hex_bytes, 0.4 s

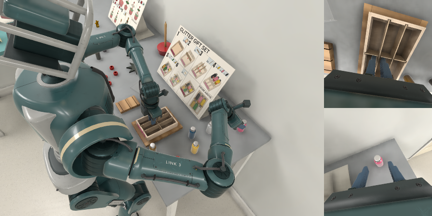R 341 777 556, 61 75 24, 36 0 -93, 56. L -48 829 598, 0 100 0, 51 1 -86, 14. Base. Camera 868, 0 78 63, 100 0 0

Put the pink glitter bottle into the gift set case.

8428517FA8F98A76CB7D47E974C67C800800800DEA800800800
